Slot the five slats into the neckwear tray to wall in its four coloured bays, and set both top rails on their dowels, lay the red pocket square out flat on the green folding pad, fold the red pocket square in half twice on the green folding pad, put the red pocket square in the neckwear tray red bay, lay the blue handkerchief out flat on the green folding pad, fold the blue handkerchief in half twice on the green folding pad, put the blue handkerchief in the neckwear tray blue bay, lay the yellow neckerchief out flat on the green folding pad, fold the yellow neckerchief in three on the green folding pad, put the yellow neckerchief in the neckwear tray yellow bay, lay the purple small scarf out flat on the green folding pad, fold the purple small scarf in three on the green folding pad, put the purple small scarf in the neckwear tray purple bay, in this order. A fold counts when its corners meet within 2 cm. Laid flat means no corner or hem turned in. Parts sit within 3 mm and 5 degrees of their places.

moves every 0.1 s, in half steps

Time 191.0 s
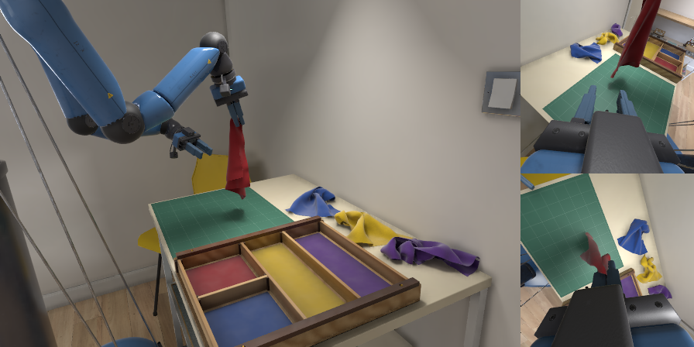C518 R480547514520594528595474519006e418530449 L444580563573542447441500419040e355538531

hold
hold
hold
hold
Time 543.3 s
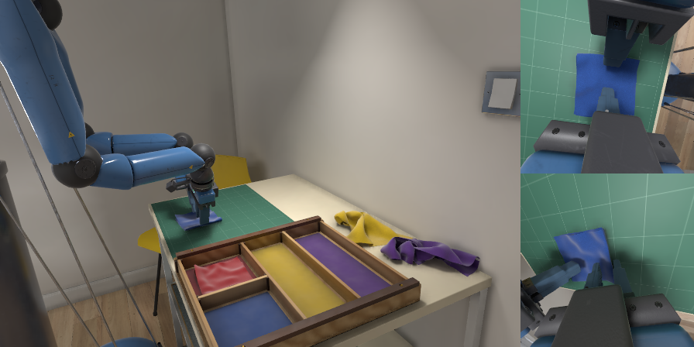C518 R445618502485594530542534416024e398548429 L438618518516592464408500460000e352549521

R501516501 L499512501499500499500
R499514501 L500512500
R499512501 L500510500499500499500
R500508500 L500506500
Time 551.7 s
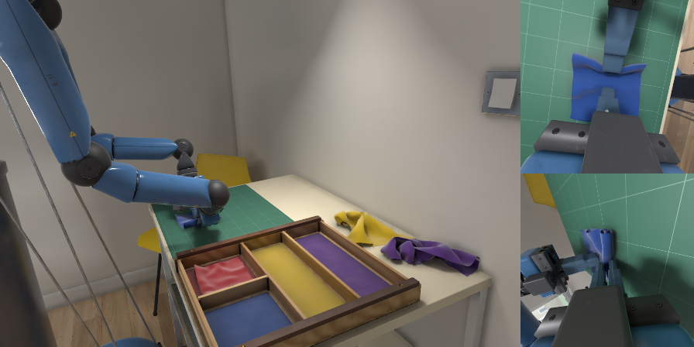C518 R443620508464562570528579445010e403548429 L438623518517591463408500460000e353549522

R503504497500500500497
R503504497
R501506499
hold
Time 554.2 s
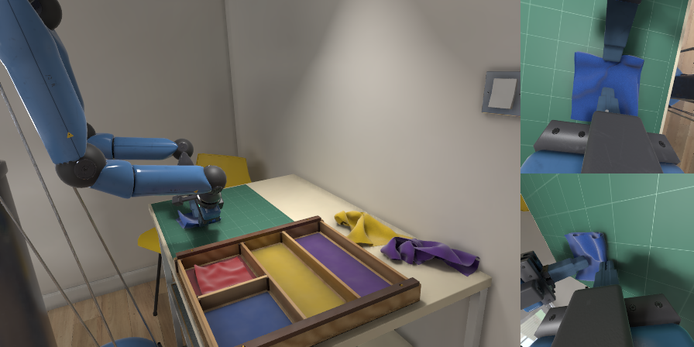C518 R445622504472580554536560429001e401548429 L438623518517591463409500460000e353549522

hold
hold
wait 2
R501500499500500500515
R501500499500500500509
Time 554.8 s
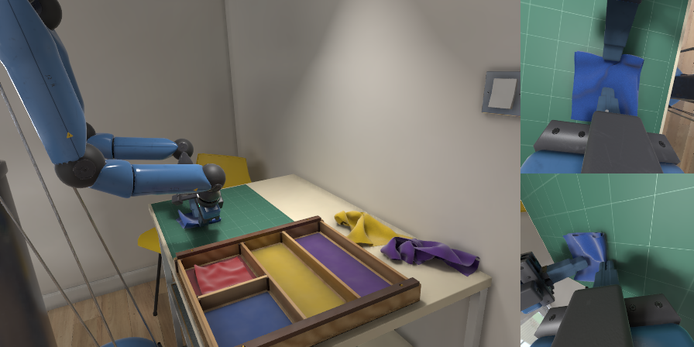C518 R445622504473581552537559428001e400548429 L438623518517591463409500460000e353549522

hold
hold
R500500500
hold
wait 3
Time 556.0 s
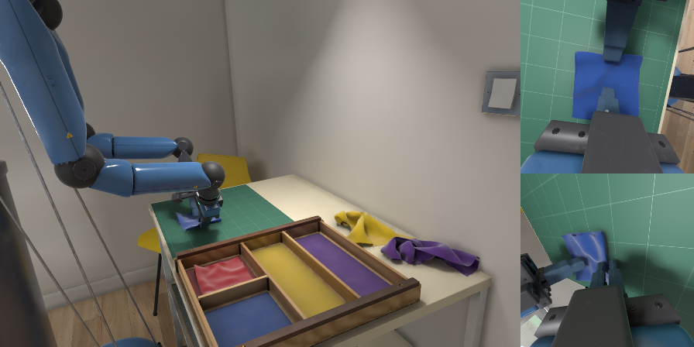C518 R446621503474583550538556426010e400548428 L438622519517591463408500460000e353549521

R500490497490500493500 L496476513500500500500
R500490497487502494500 L495476523501500501500
R500492500487500494500 L495474536504500501500
R500494503487500494524 L495474547507500501500
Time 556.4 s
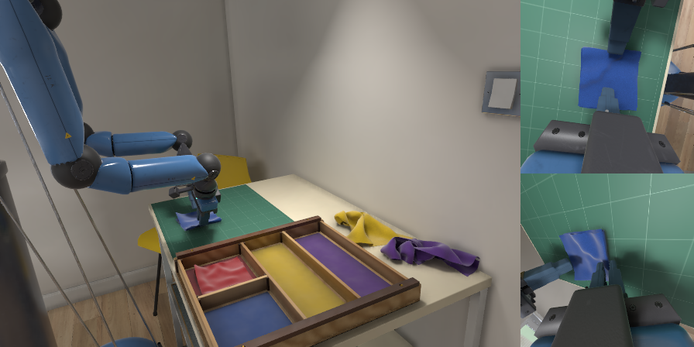C518 R445619503479588542540547421010e399548428 L437616524517592464409501460000e352549522

R500494503485500492500 L496476555508500500500
R497496503485500492500 L494476560508498500500
R496494504485500492500 L494476560508498500500
R497494503485500492500 L499478561510500501500
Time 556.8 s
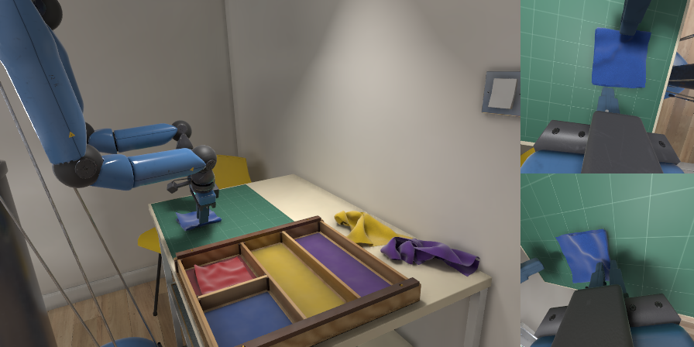C518 R445618503484594531542535417020e399548430 L436610537518594470409504459000e352549523

R497494503484500494500 L506482562511500502500
R499496504484500494500 L513486563511500502500
R500498506484500491500 L520492561510500501500
R499498504484500491500 L526494561511498502500
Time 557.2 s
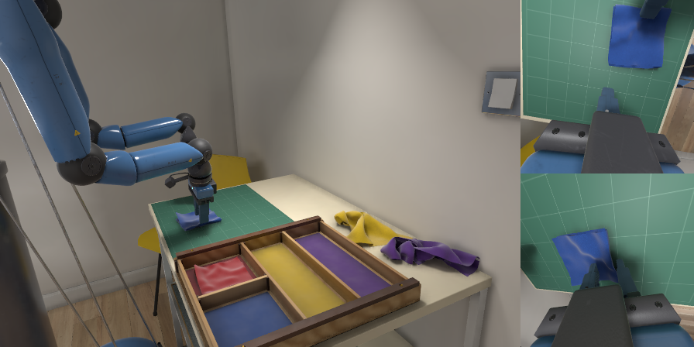C518 R445617504490598520544522413034e400548432 L438607550517596477409506459000e358548526

R497500503485500492500 L528494561511498502500
R499502501485500492500 L527496560511500502500
R499500501487500494500 L524496554511500502500
R499500501488498495500 L522496544510500501500
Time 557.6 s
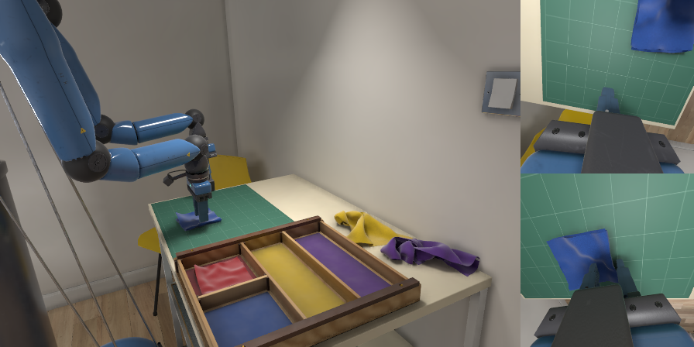C518 R445617505496600509545510411034e401547436 L444606563515598485409508459000e367546532

R499500501493500496500 L516498533507500501500
R499500501494500497500 L511498524504500501500
L506498511
hold
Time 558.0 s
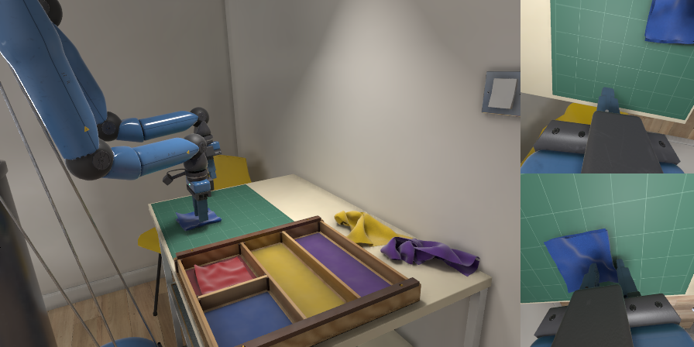C518 R444617505497600504545505411034e401547437 L447606569514598488409508460000e370545534

hold
hold
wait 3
R500504500
R500508500
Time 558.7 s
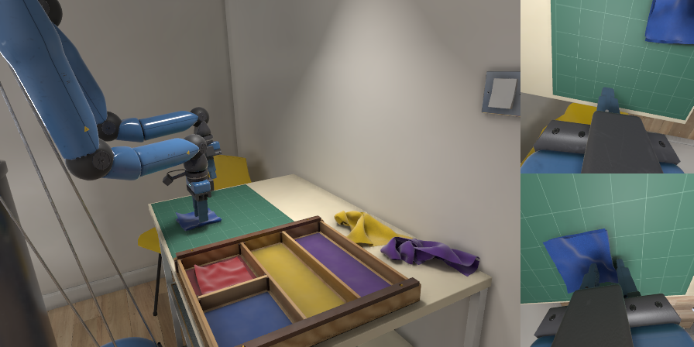C518 R444618505497600504545505411034e401547437 L447606569514598489409509460000e370545534

R500512500
R500516500501500499500
R500520500
R500520500
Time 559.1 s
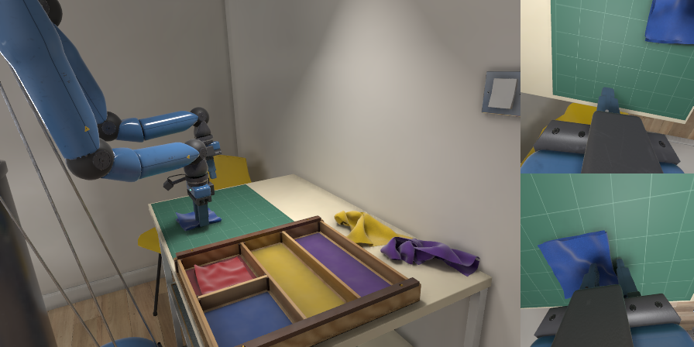C518 R444621505498600505545505411034e401547438 L447606569514598489409509460000e370545534

R499514499
R499506499
R499502499
hold
R500500500
hold
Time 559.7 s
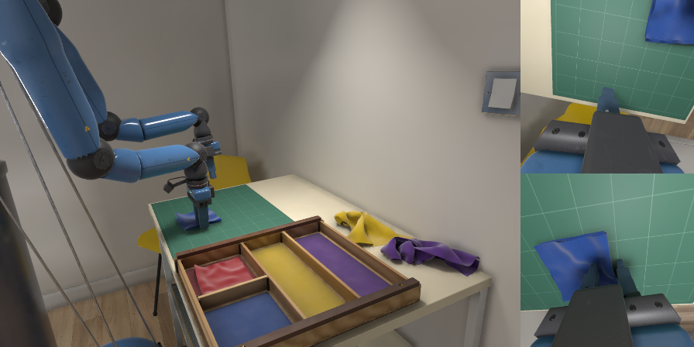C518 R444623505498600505545505411034e402547438 L447606569514598489409509460000e370545534

hold
R500500500
R500502500
R500504500
R500504500
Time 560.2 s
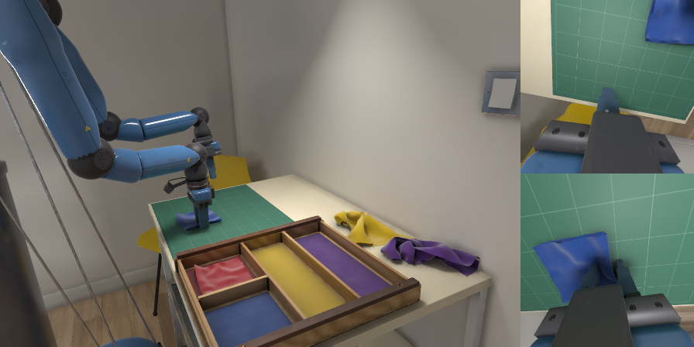C518 R444624505498600505545505411034e402547438 L447606569514598489409509460000e370545534

R500504500
hold
R500504500
hold
hold
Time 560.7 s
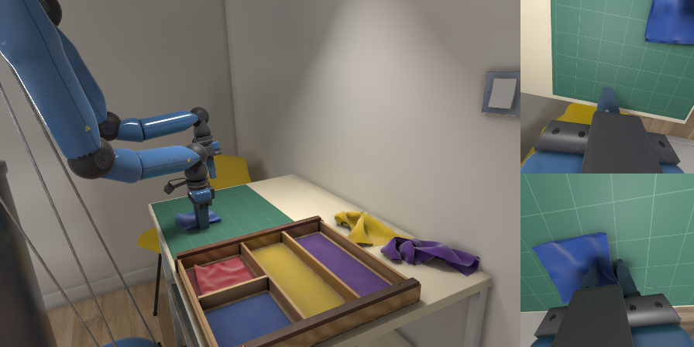C518 R444624505498600505545505411034e402547438 L447606569514598489409509460000e370545534

hold
R499504501500500500495
R497504503
R496504504500500500489
R496502507
R496502504500500500494
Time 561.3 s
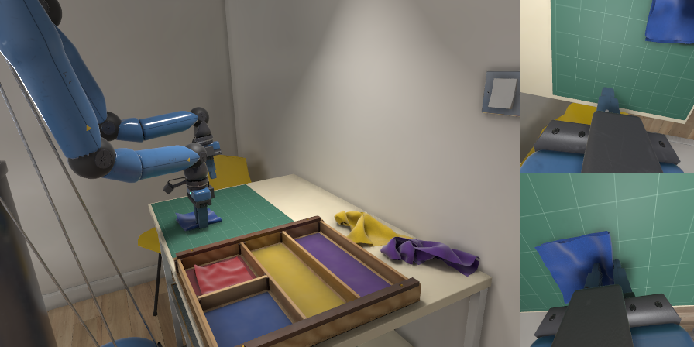C518 R444624506498600505545505411024e402547439 L447606569514598489409509460000e370545534

R496504504
R496504504500500500495
R496504504
R497504503
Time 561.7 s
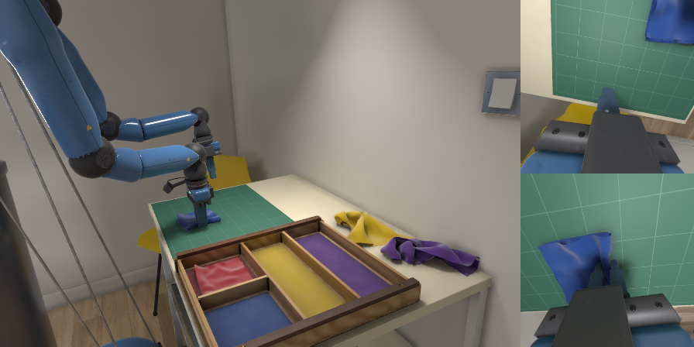C518 R443624507498600505545505411015e402546439 L447606569514598489409509460000e370545534

R497504503
hold
R499502501
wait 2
R499502501500500500495
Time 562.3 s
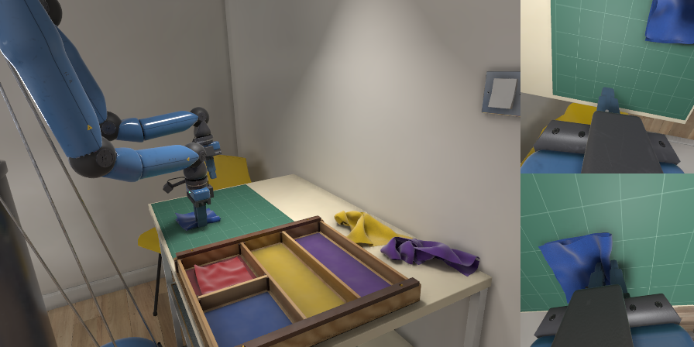C518 R443624507498600505545505411015e402546440 L447606569514598489409509460000e370545534

R497502503
R497502506500500500493
R496502507
hold
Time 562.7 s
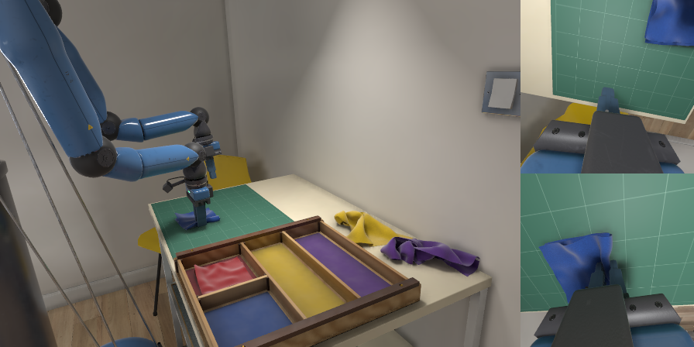C518 R443624508498600505545505411011e402546440 L447606569514598489409509460000e370545534

R497502503500500500493
R499504501500500500495
R499502501500500500495
R499502501500500500495
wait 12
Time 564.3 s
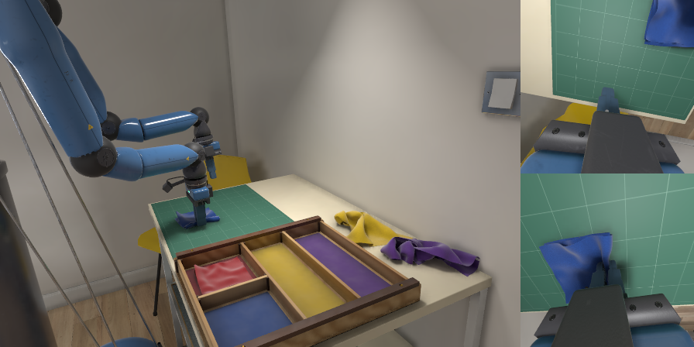C518 R443624509498600505545505411010e402546440 L447606569514598489409509460000e370545534

R500498500
hold
R499494501
R499490501
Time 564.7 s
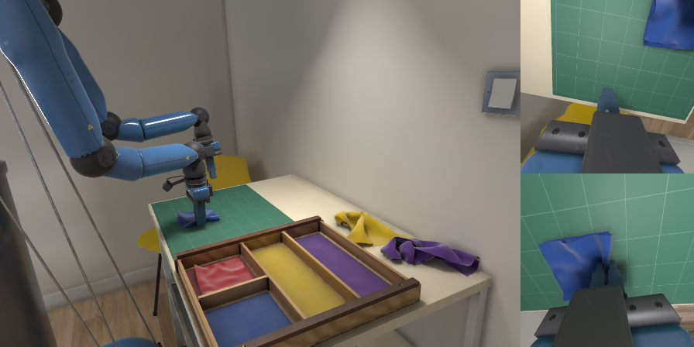C518 R443623509498600505545505411010e402546440 L447606569514598489409509460000e370545534

R500488500
R500486500499498501500
R500482500
R499480501
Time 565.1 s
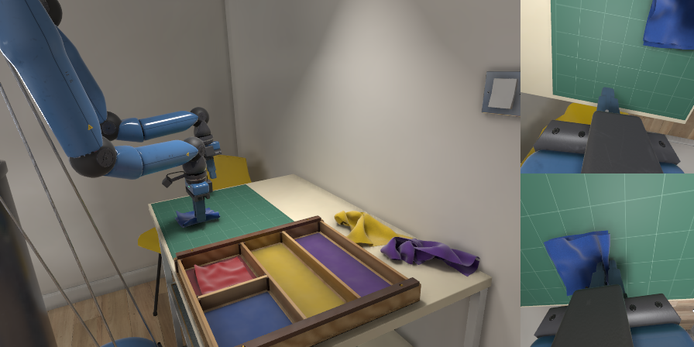C518 R443620509498600504546505411010e402546440 L447606569514598489409509460000e370545534

R497478503
R499474504
R499470504
R496472504499500499500
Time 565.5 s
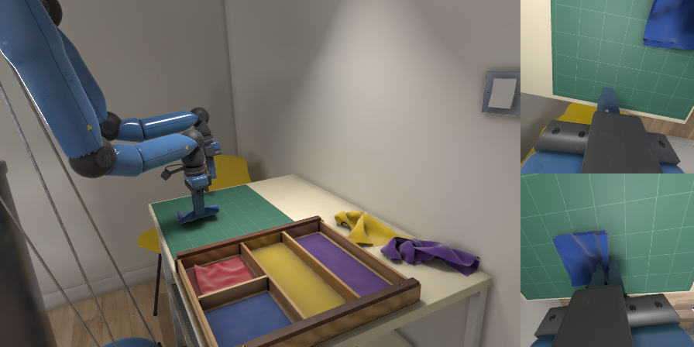C518 R442614510498600504546505411010e402546440 L447606569514598489409509460000e370545534

R496474504
R497478503
R500484503
R500490503
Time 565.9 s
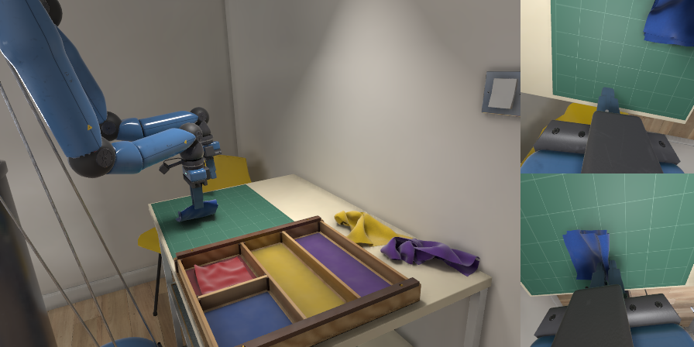C518 R442610510498600503546504411010e401546440 L447606569514598489409509460000e370545534

hold
R500498500
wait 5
R500504500
R500510500
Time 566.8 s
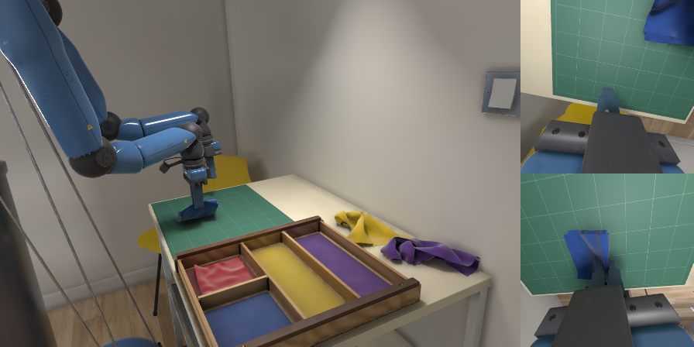C518 R442610510498600503546504411010e402546440 L447606569514598489409509460000e370545534

R500514500
R500518500499502499500
R500522500
R500524500500500500500
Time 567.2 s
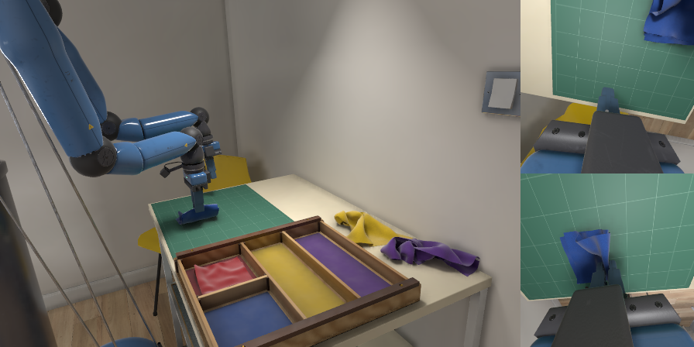C518 R442614511499600503545503411010e402546441 L447606569514598489409509460000e370545534

R500522500
R501520499501500501500
R501520496
R500520494503500500500
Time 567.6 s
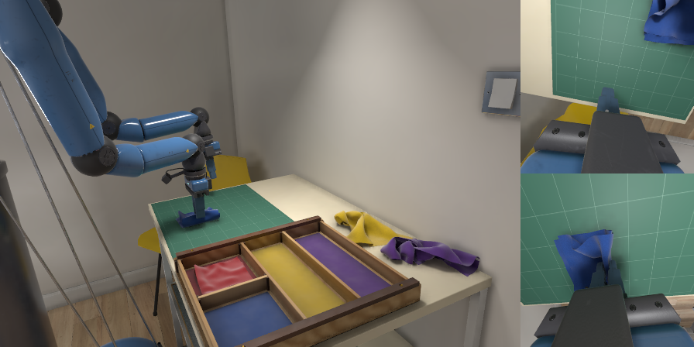C518 R442619510498600503545504411010e402546441 L447606569514598489409509460000e370545534

R501518496
R503516494
R503510494
R501508496
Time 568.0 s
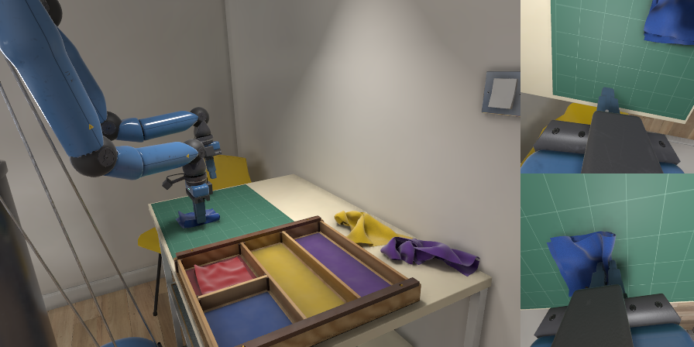C518 R443622509498600504545505411010e402546441 L447606569514598489409509460000e370545534

R500506497
R500504497
hold
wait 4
R501502499500500500514
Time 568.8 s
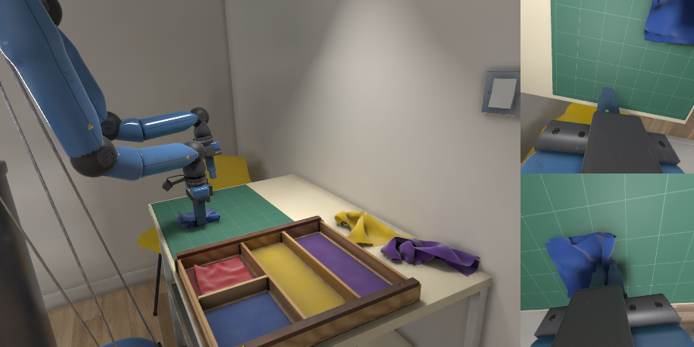C518 R443623509498600504545505411010e402546440 L447606569514598489409509460000e370545534

R501502496500500500524
R501500496
R501500496
R503500494
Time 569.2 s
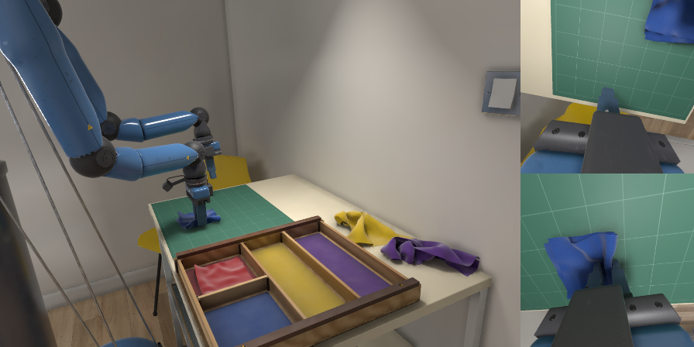C518 R443623508498600504545505411027e402546440 L447606569514598489409509460000e370545534

R504498496501500501500
R504498496
R503498494
R501498496
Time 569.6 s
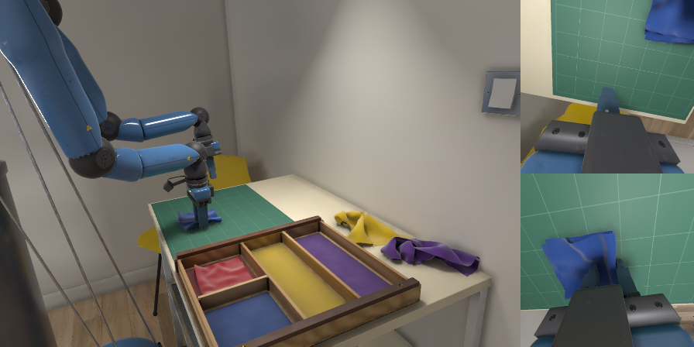C518 R444623507498600505545505411034e402547439 L447606569514598489409509460000e370545534

R501496496
R501492496
R503488497499500501512
R501486499
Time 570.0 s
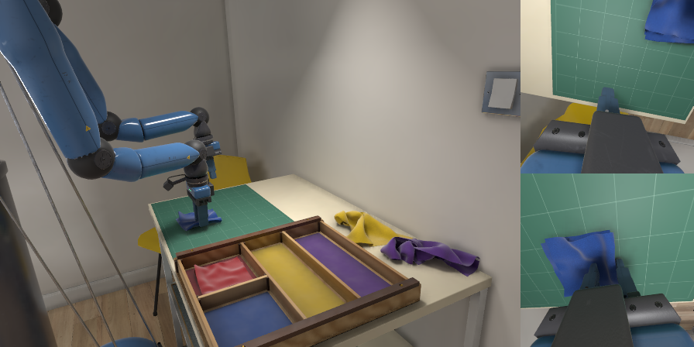C518 R444622506497600504545505411034e402547438 L447606569514598489409509460000e370545534

R500482500500500500500
R499484499
R500486500
R500488500
